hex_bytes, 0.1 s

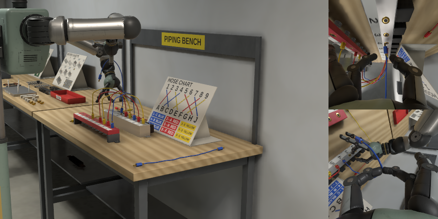R -283 245 2425, -13 64 76, -11 -77 63, 0, tips 0 -11 129, 23 77 145, 0 5 131, -23 89 140. L -261 471 2470, 27 77 -58, 91 0 42, 28, tips 0 24 145, 23 -102 129, 0 -22 147, -23 -103 129. Base. Camera 608, 0 21 98, 100 0 0

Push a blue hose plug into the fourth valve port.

800800800800800800FFD800800800800800800800800800800800800800800800800800800C5C800800800800800800800800800800800800800800800
